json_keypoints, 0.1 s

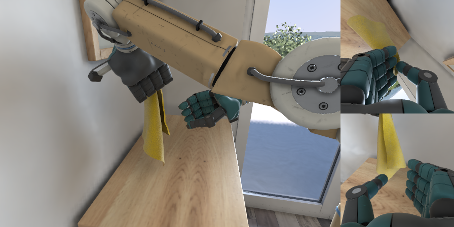R 565 -180 1138, 88 28 -40, 30 -95 0, 49, tips 0 -39 180, 43 36 184, 14 36 184, -14 36 184, -43 36 184. L 694 -84 1286, 5 -74 -67, 70 -46 55, 0, tips 0 11 177, 43 -12 183, 14 -12 183, -14 -12 183, -43 -12 183. Camera 506 472 1423, 19 -91 -38, -98 -20 0
{"right": {"points": [459.6, -213.5, 1185.7, 554.4, -147.7, 1138.3, 575.0, -213.0, 1138.0], "thumb": [0.0, -38.6, 180.5], "index": [42.7, 35.7, 183.7], "middle": [14.2, 35.7, 183.7], "ring": [-14.2, 35.7, 183.7], "little": [-42.7, 35.7, 183.7]}, "left": {"points": [688.2, 4.8, 1366.2, 700.9, -88.8, 1291.5, 687.0, -79.7, 1280.4], "thumb": [0.0, 10.8, 177.3], "index": [42.7, -12.1, 182.7], "middle": [14.2, -12.1, 182.7], "ring": [-14.2, -12.1, 182.8], "little": [-42.7, -12.1, 182.7]}}

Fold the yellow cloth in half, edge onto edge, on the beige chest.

{"right": {"points": [474.4, -199.3, 1182.0, 568.3, -130.6, 1134.5, 590.6, -201.6, 1134.3], "thumb": [0.0, -40.6, 180.5], "index": [42.7, 37.7, 183.7], "middle": [14.2, 37.7, 183.7], "ring": [-14.2, 37.7, 183.7], "little": [-42.7, 37.7, 183.7]}, "left": {"points": [688.6, 5.1, 1366.1, 701.2, -88.6, 1291.4, 687.3, -79.5, 1280.3], "thumb": [0.0, 9.5, 176.7], "index": [42.7, -10.6, 182.2], "middle": [14.2, -10.6, 182.2], "ring": [-14.2, -10.6, 182.2], "little": [-42.7, -10.6, 182.2]}}
